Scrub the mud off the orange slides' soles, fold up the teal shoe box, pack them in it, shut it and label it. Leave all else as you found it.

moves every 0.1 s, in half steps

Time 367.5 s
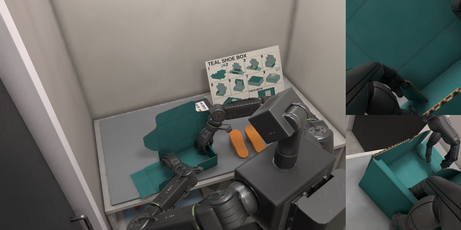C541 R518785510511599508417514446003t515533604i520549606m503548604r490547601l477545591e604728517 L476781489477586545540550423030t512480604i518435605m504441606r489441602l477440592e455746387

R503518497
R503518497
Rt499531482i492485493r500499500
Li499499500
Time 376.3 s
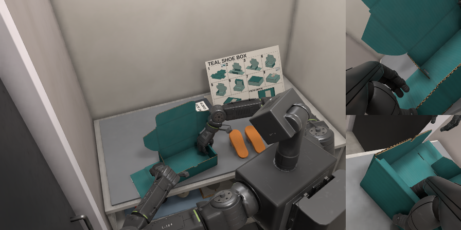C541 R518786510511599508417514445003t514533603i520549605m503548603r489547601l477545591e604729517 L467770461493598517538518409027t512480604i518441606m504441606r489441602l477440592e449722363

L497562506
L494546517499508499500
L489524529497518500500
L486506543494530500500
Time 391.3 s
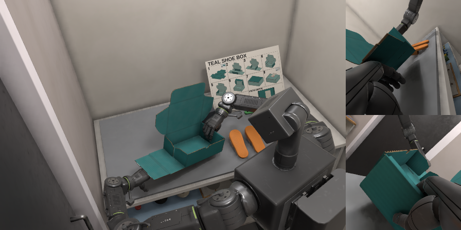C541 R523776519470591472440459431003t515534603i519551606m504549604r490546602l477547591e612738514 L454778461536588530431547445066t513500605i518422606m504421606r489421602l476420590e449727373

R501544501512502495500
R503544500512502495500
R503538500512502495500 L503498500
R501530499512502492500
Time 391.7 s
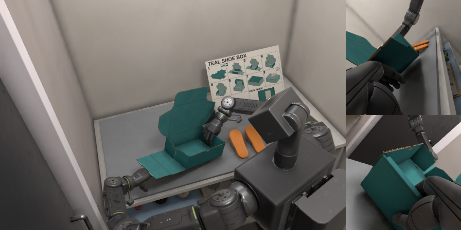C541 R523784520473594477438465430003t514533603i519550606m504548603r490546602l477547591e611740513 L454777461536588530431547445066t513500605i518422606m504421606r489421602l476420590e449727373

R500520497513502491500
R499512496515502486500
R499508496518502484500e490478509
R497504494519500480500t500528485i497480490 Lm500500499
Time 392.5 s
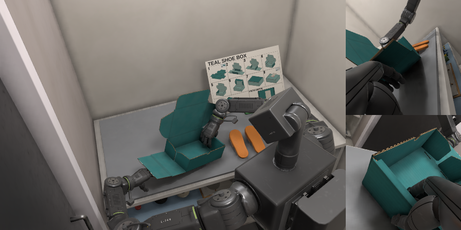C541 R522786519493600498433494426004t515531604i520549605m504547602r490543601l477547591e608734515 L455777461536588530431547445066t513500605i518422606m504422605r489421602l476420590e449727373

R493510493519500477500t500531483m500495498
R493512493518500478500r500500501
R495512494516500479500
R495512494515500484500
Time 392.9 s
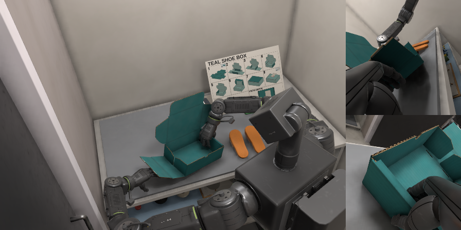C541 R521786519505600507433508427004t515531604i520549605m504547602r490544602l477547591e604731516 L455777461536588530431547445066t513500605i518422606m504422605r489421602l476420590e449727373

R496512496510498488500m500496498r500498499 Lm499499501
hold
R501512499
Lm500499500
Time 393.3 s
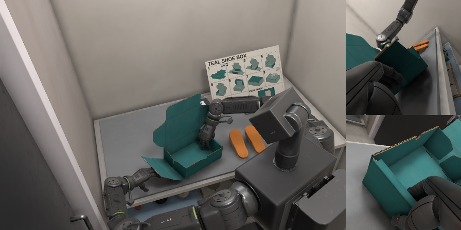C541 R521786518508599510434513426004t515531604i520549605m504547602r490544601l477547591e602730516 L455777461536588530431547445066t513500605i518422606m503422606r489421602l476420590e449727373

R501512499501500499500
Lm500498499
hold
Rt501531483m500497499
Lm501499500
hold
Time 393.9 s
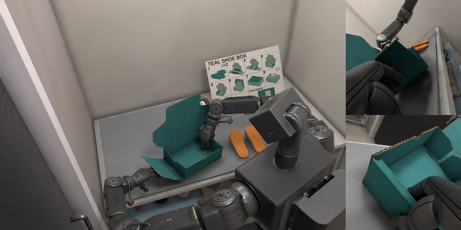C541 R521786518508599510433513427004t515531604i520549605m504547602r490544601l477547591e602729516 L454777461536588530431547445066t513500605i518422606m503421605r489421602l476420590e449727373

L499498501
Lm500499499
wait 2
R501514499503502497500
R501514499503504494500 Lm500499500
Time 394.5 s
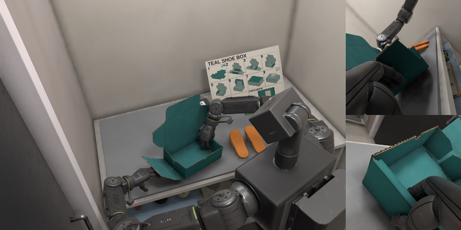C541 R521786518509599511433514427004t515531604i520549605m504547602r490544601l477547591e602729516 L454777461536588530431547445066t513500605i518422606m504421605r489421602l476420590e449727373

R499516499506506492500
R499516499507510490500m500498500r500498499
R499518499510510491500t503533481m500496499r500497499
R497518500510510491500 Lm500499501
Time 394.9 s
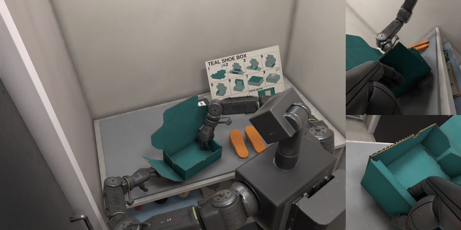C541 R520787518513598514430519431004t514531604i520548605m503547602r489544601l477547591e601728517 L454777461536588530431547445066t513500605i518422606m504421605r489421602l476420590e449727373

R500518500510510491500
R500518500509508492500
R501518501 Lm499500500
R503518503
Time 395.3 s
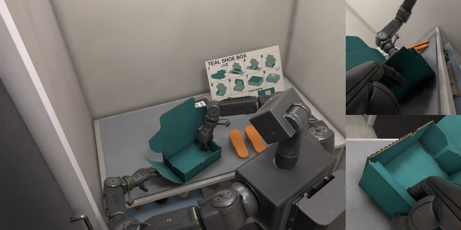C541 R520787518518597518428525435004t514531604i520547604m503547602r489545602l477547591e599727517 L454777461536588530431547445066t513500605i518422606m503421606r489421602l476420590e449727374

hold
Lm500500499
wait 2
L507492510
L511484517
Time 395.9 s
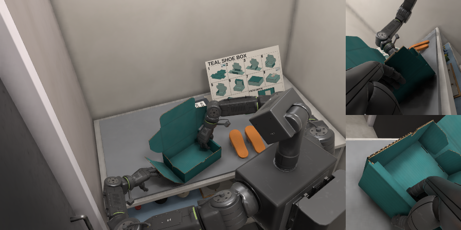C541 R520787518518597518428525435004t514531604i520547604m503547602r489545602l477547591e599727517 L455777461536588530431547445066t513500605i518422606m503422605r489421602l476420590e449727374

L516476526501502499500
L517472530
L520468533501502499500
L524468535501502499500
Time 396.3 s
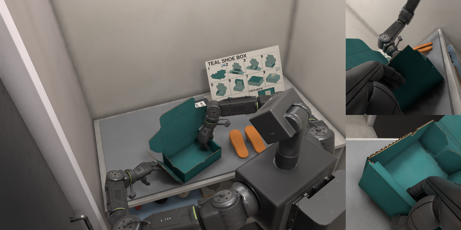C541 R520787518518597518428525435004t514531604i520547604m503547602r489545602l477547591e599727517 L457772466537588530431548446066t513500605i518422606m503422605r489421602l476420590e448727376

L528466534
L531464534500500497500m500498500
L535466535502500496500
L538470535
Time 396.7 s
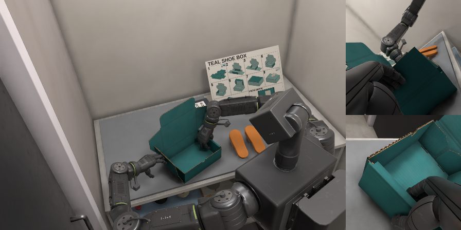C541 R520787518518597518428525435004t514531604i520547604m503547602r489545602l477547591e599727517 L462766471539587531431549446066t513500605i518422606m503422605r489421602l476420590e448726379

L543478534503500497500
L544484533504500496500
L543488531504500496500
L543492531503500494500
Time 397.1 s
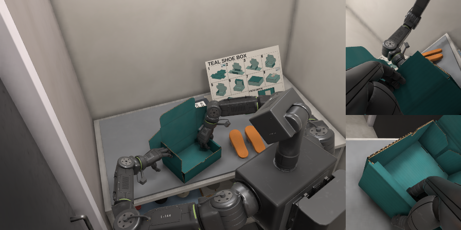C541 R520787518518597518428525435004t514531604i520547604m503547602r489545602l477547591e599727517 L469764477540586532432552448066t513500605i518422606m503421605r489421602l476420590e448727381

L538498530503500494500
L534504528505500493500i500499499m500501500
L532510525506500495500
L529514525506500495500i500497499e508528517
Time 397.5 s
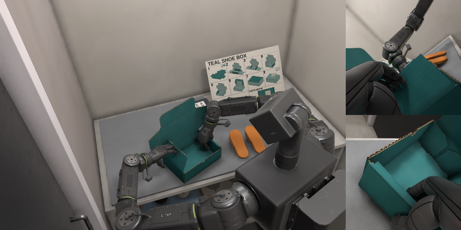C541 R520787518518597518428525435004t514531604i520547604m503547602r489545602l477547591e599727517 L475764481543583534434555449064t513500605i518424605m503422605r489421602l476420590e449729384

Re494500500 L525516521i499496499
L519516518503500497500i499495500e508528512
L512510510m500499501
Li500497500
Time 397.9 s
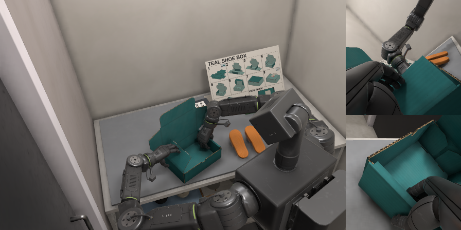C541 R520787518518597518428525435004t514531604i520547604m503547602r489545602l477547591e599727517 L478766483545582536435557450066t513500605i517420605m503422605r489421602l476420590e450733386

L504502504m500499500
Li501501500
hold
Li500502500m500498500
L505506506i500502500m500498500
L511514512i500502500
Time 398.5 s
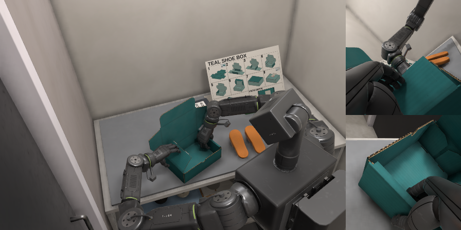C541 R520787518518597518428525435004t514531604i520547604m503547602r489545602l477547591e599727517 L478766484545582536435557450066t513500605i518421605m503422605r489421602l476420590e450734387

L518524516499500501500m500497500
L522532521497500503500
L520532519494500505500
L518530516491500511500m500498501
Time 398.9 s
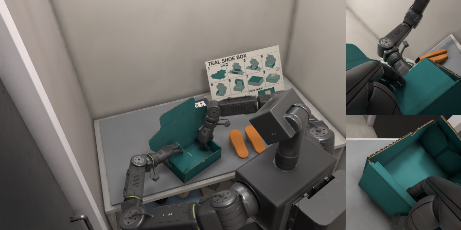C541 R520787518518597518428525435004t514531604i520547604m503547602r489545602l477547591e599727517 L481771486544583535434556449066t513500605i518422605m503421605r489421602l476420590e451736389

L512526510488500517500
L510524507484500521500
L507522507481500523500i500499500
L504522507482500525500m500501500
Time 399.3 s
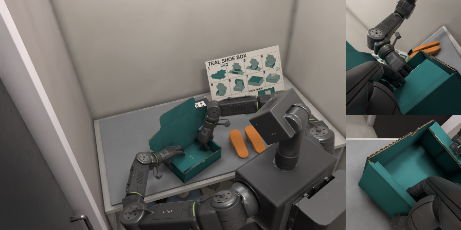C541 R520787518518597518428525435004t514531604i520547604m503547602r489545602l477547591e599727517 L482775487535589528429545445068t513501604i518422605m503419606r489421602l476420590e451734392

L501520504482500525500t500499500
L501518504481498526500m500502500
L500516503481498523500
L500514503484500521500m500502500
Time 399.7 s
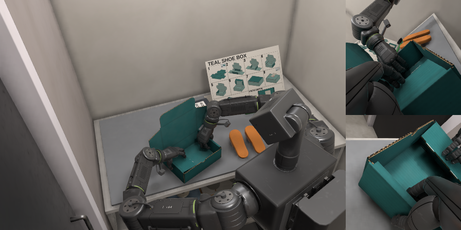C541 R520787518518597518428525435004t514531604i520547604m503547602r489545602l477547591e599727517 L482778487522596518424529441067t513500604i518421605m504420605r489421602l476420590e450730396

L499510501489500515500i500501501m500502500
hold
hold
L501502501i500501500
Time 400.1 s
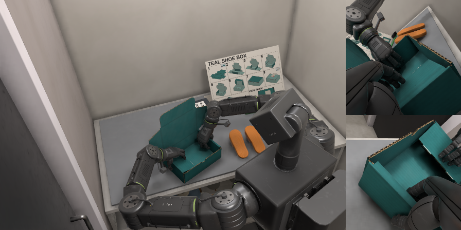C541 R520787518518597518428525435004t514531604i520547604m503547602r489545602l477547591e599727517 L482779487516598514423521440067t513500604i518421606m504421605r489421602l476420590e450728397

L501502501m499502500
hold
L500502500499500501500t500497500i500499500m500501500r500502500l500501500
L500506500493500507500t500495500m501500500r500505500l501503501e498486510
L497512500488500514500t500495500i500499500m501500500l500504501
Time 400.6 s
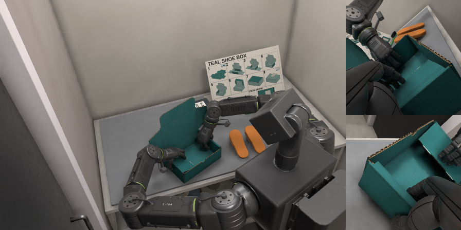C541 R520787518518597518428525435004t514531604i520547604m503547602r489545602l477547591e599727517 L482779487515598513423520440064t513497604i518420606m503421605r489423602l477422590e450727398

L497514500485500519500t500495500i500499500r500505500l500506502
L496514498484500521500t500493500i500504500m500503500r500501500l500501501
hold
L497506500t500494500i500505500m499504500r500501500l500501500
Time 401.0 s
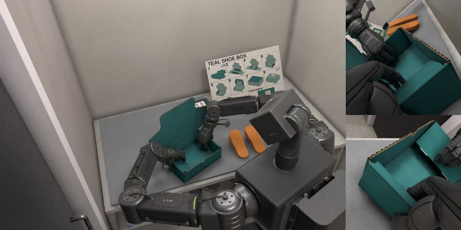C541 R520787518518597518428525435004t514531604i520547604m503547602r489545602l477547591e599727517 L481781487505600505421507439056t513490604i518422605m504422605r489426602l477424591e450724401

Lt500495500i500506500m500505500l500503500
Lt500495500m500505500l500503500
Lt500495500i500505500m500505500l500502500
Lt500495499r500501500l500502500
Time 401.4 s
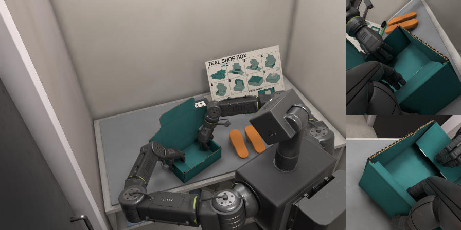C541 R520787518518597518428525435004t514531604i520547604m503547602r489545602l477547591e599727517 L481782486504600504421506439050t513488605i518425605m504425605r489426602l477428592e450724401

Lt500495499i500504500m500504500l500502500
Lt500494499i500504500m500504500l500502500
L500502500497500503500m500505500r500501500
L499504499495500507500t500493499i500504500l500501500
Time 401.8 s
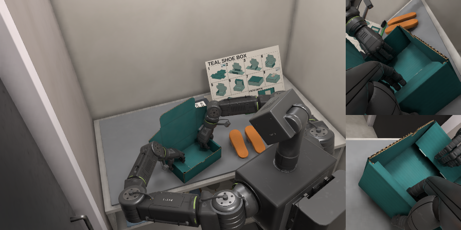C541 R520787518518597518428525435004t514531604i520547604m503547602r489545602l477547591e599727517 L480782486504600504421505439048t513487604i518427605m503426605r489427602l477431592e450724401

L496504498493500510500i500504500l500501500
L494504497491500511500t500493499i500504500m500505499r500501500l500502500
L494504497493500510500i500505500
L494504497t500495500m500505500
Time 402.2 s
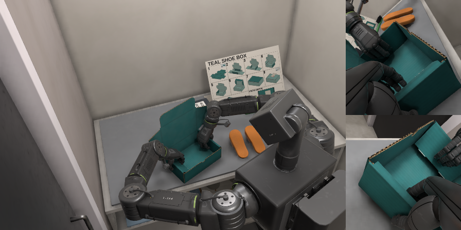C541 R520787518518597518428525435004t514531604i520547604m503547602r489545602l477547591e599727517 L480782486499600500421499438041t513483604i518429605m503429605r489428602l477432592e450722403

Lt500496500i500505500m500505500r500501500l500502500
L497502500499500501500t500496500i500505500m500505500
Li500505500l500502500
Lt500496500i500505500m500505500r500501500l500502500
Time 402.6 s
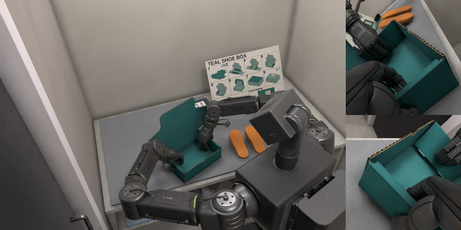C541 R520787518518597518428525435004t514531604i520547604m503547602r489545602l477547591e599727517 L479783485497600499421497439036t513480604i518431605m503431605r489429602l477434592e450722403

Lm500505499
Lt500494499i500505500m500505499r500501500l500502500
Lt500492498i500506499m500505499r500501500l500502500
Lt500491498r500502500
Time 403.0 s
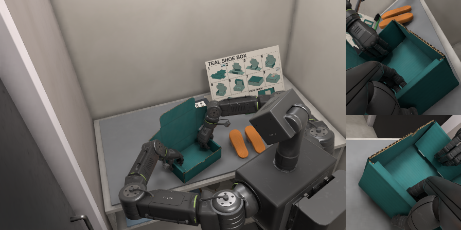C541 R520787518518597518428525435004t514531604i520547604m503547602r489545602l477547591e599727517 L479783485497600499421497439032t513479604i518434605m503434605r489430602l477437592e450722403

Lt500490497i499506499m500505499l500502500
Lt500489497i499506499r500502500
Lm500504499r500502500
L503500503t500492499i500503500m500503500
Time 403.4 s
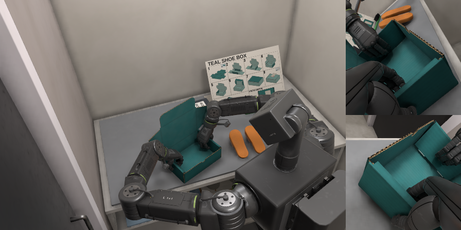C541 R520787518518597518428525435004t514531604i520547604m503547602r489545602l477547591e599727517 L479783485497600499421497439028t513477603i517437605m503437604r489432602l476439592e450722403

Lt500496499i500501500m500502500
L503500503499500501500t500492498i500502500r500502500
L499500501496500504500t501482495i500507499m500504499r500503500
L496500498495500507500t502481494i500508499
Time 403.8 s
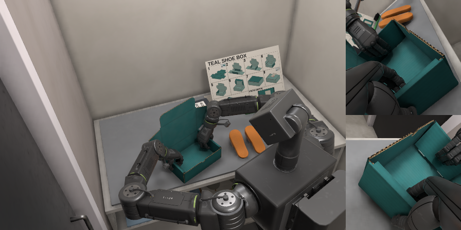C541 R520787518518597518428525435004t514531604i520547604m503547602r489545602l477547591e599727517 L479783485496600498421496438027t513477604i517438605m503437605r489435602l476439592e450722403

L494500500494500508500t502480494i500509499m500506499r500503499l500502500
L494498500494500508500t501481493i500509498m500506499r500503499l500503500
Lt501481493i500509498m500506499r500503500
Lt501481492i500511497m500507498l501503500
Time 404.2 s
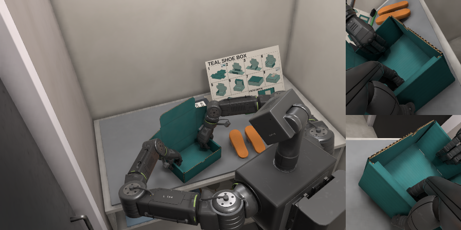C541 R520787518518597518428525435004t514531604i520547604m503547602r489545602l477547591e599727517 L478783485492600495422491439019t513472603i518441605m503440605r489438601l476441592e450721404

Lt501480492i500512497m500508498r500502500
L501500501499500501500t501479491i500513497m500509498r500503500
Lt502478491r500503500l500501500
Lt502476489i499514496m501510497r500503500
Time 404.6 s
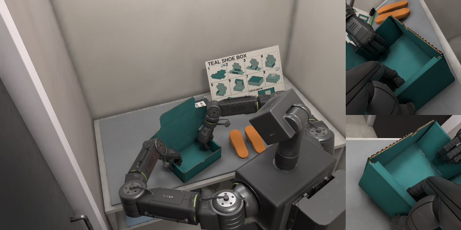C541 R520787518518597518428525435004t514531604i520547604m503547602r489545602l477547591e599727517 L478782485492600494422490439018t513472603i518442605m503441605r489441602l477443592e450720404

Lt502474488i499515496r500503499l500501500
Lt502473487m500510497r500504499l500502500
hold
Lt502474488r500502500
L499500501499500501500t503472487r501502500
L499500501497500503500t503470485i499516495m501511497r501503499
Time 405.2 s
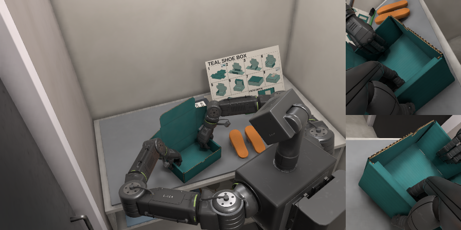C541 R520787518518597518428525435004t514531604i520547604m503547602r489545602l477547591e599727517 L478782485492599494421490439017t513472604i518442605m503442605r489442602l477445592e450720404

L500500500495500507500t503469483i499517494m501512496l500501500
L500502500493500510500i500518494r500504499
L499502499491500511500t503469484r500503499
L497502497490500512500e505482520
